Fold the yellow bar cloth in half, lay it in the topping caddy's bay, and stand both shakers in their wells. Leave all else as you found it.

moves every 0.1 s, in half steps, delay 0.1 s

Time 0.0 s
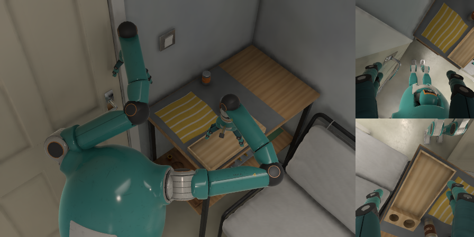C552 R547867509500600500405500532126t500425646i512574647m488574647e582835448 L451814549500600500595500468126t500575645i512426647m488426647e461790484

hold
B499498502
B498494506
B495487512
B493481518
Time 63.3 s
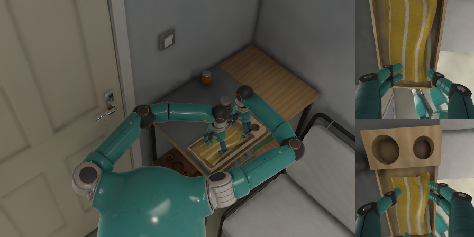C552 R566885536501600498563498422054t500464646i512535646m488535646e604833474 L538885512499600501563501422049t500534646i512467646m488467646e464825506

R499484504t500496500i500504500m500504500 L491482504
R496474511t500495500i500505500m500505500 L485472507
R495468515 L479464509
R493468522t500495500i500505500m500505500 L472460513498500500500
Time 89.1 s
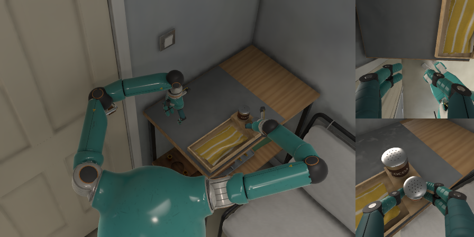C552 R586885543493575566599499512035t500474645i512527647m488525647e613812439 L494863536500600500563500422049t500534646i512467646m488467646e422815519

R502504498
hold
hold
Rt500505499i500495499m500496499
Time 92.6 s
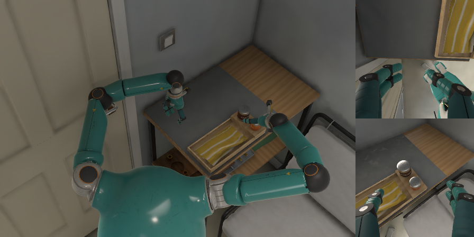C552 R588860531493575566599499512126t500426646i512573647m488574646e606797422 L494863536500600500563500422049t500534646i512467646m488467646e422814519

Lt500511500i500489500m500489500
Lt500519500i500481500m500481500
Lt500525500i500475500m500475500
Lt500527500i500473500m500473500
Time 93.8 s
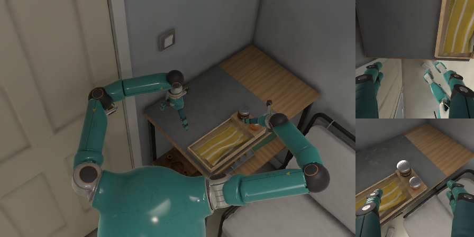C552 R588860531493575566599499512126t500424646i512573647m488574647e606797422 L494863536500600500563500422126t500576645i512426647m488426647e422814519

hold
hold
hold
hold
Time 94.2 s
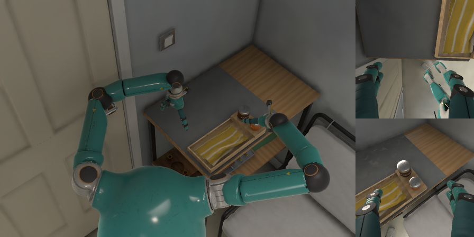C552 R588860531493575566599499512126t500424646i512573647m488574647e606797422 L494863536500600500563500422126t500576645i512426647m488426647e422814519

hold
hold
hold
hold
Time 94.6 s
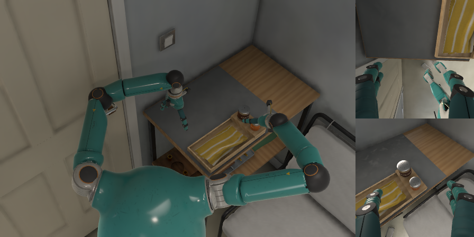C552 R588860531493575566599499512126t500424646i512573647m488574647e606797422 L494863536500600500563500422126t500576645i512426647m488426647e422814519

done
